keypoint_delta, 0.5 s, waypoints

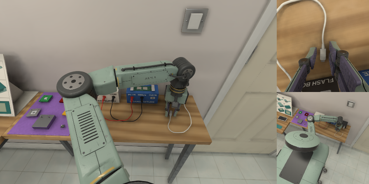R 163 490 406, 1 100 0, -96 1 28, 26. Base. Head 0 41. Camera 515, 0 66 75, 100 0 0

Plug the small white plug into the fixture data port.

R500508499495499501504499499 B500500500 E500500
